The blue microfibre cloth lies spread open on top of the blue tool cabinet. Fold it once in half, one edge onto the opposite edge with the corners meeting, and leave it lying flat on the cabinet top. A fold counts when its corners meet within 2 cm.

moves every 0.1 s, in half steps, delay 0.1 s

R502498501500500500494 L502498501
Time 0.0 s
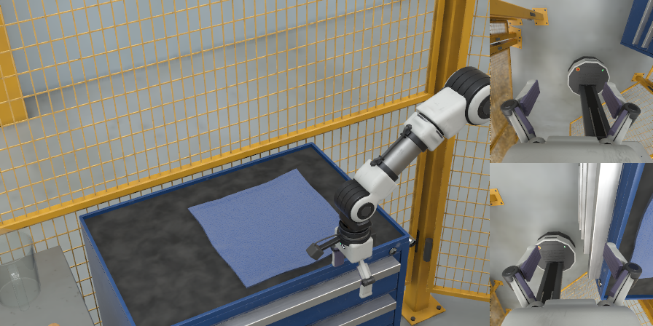C535 R546790544500600500455500589096e607694575 L628753446500600500455500589096e690659478

R499492513500502500500
R496482532500506500487
R489468559500510500500
R482458581500514500493
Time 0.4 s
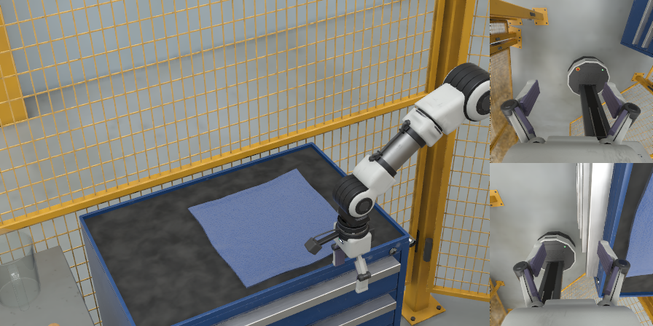C535 R546789547500600500457500590081e607693577 L628753446500600500455500589096e690659478

R479460594500514500500
R477468601500514500494
R477480601502518499500
R477490601502526499496
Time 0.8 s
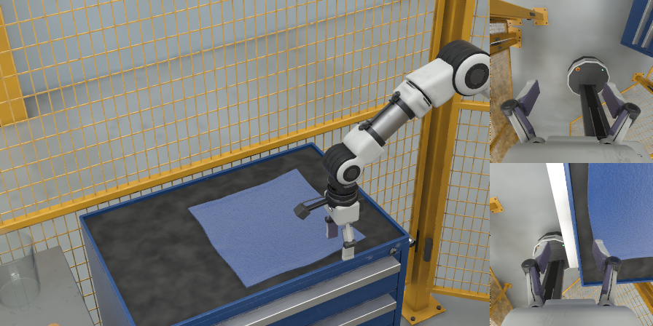C535 R541781566500600499466501594068e605687591 L628753447500600500455500589096e690659478

R477494601502528501500
R477498603502526501495
R478498605502522501500
R476498607502522501496
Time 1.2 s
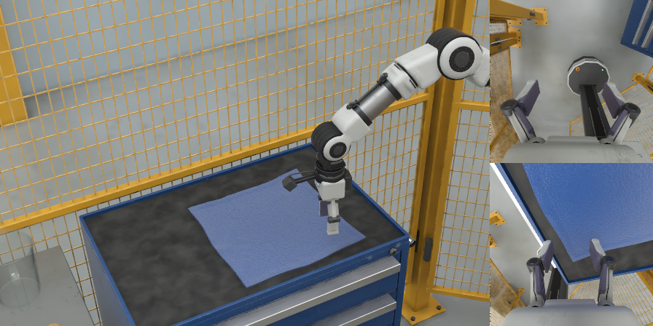C535 R537780586500600499483501599058e603686606 L628753447500600500455500589096e690659478

R476496606502522499500
R475498608502522499496
R474498606502522501500
R476498606502522501494
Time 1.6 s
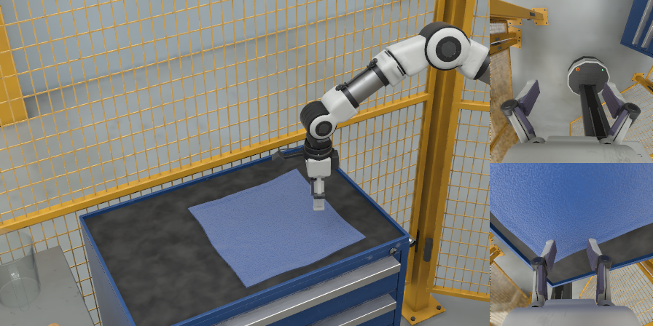C535 R531780607500600499498501600050e601690621 L628753447500600500455500589096e690659478

R477498603502524501500
R479498601502528501500
R479500601502526499500
R478504599502522499500
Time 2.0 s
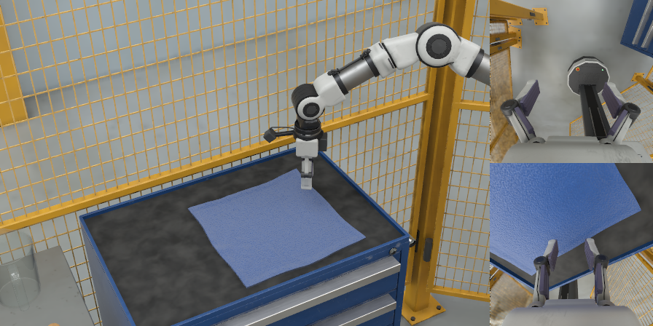C535 R527780627500600499515501599044e600695634 L628753447500600500455500589096e690659478

R479512592502516501500
R482518581502512501500
R488520565502510501500
R492518548502508501500
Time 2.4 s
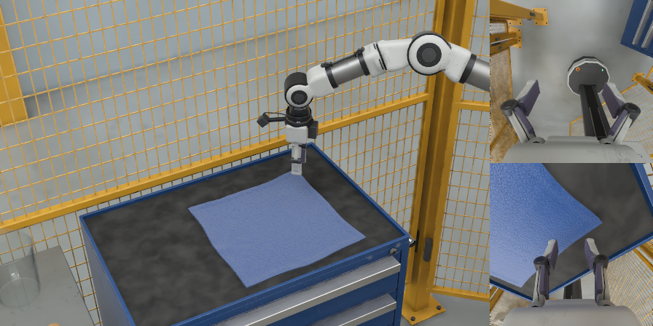C535 R522783645500600499525501597044e598704640 L628753447500600500455500589096e690659478

R495512530502506501500
R499504513
hold
hold
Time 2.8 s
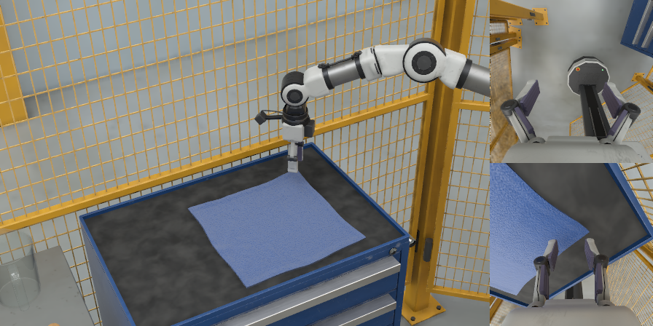C535 R521786650500600500528500596044e597709642 L628753447500600500455500589096e690659477

hold
hold
R506496498
R508494498
hold
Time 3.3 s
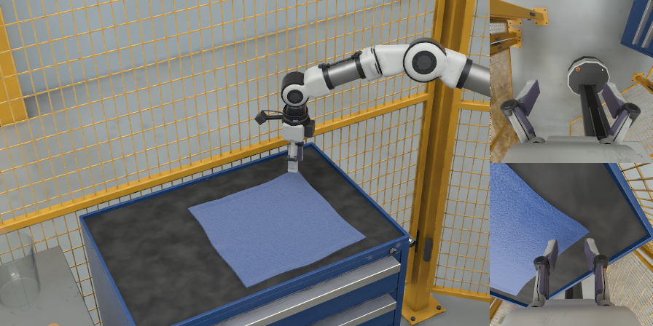C535 R521786650500600500528500596044e597709642 L628753447500600500455500589096e690659478

hold
hold
hold
R504502499
R504506499
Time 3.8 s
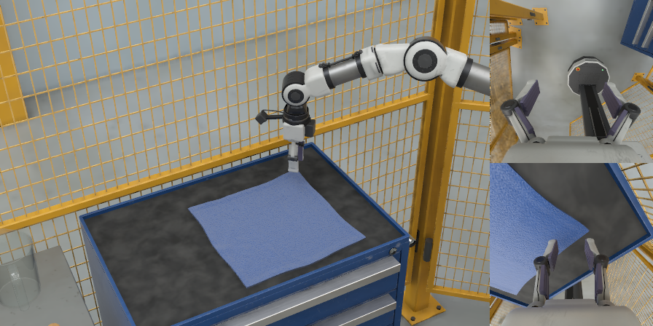C535 R521786650500600500528500596044e597708642 L628753447500600500455500589096e690659477

R502508499
R500508500500498500500
R502508501
R502510501
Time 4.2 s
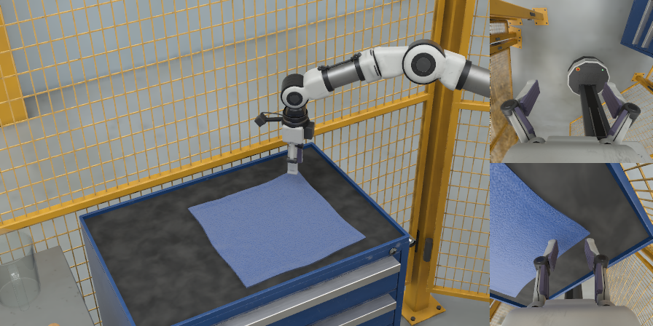C535 R521788650500600500528500596044e597710642 L628753447500600500455500589096e690659478

R502508499
R500508500
R502508499500498500500
R502510499
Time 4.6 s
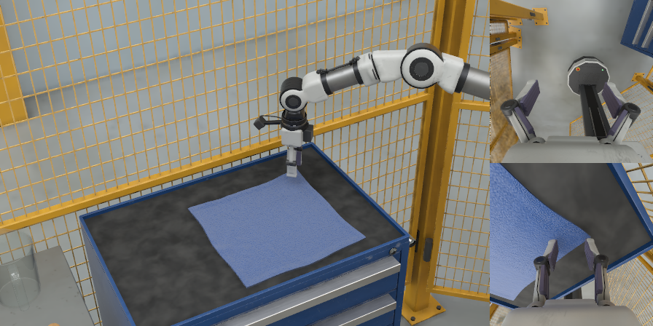C535 R520790651500600500527500596044e596712641 L628753447500600500455500589096e690659478

R502508499
R502508499
R504508499
R504510499
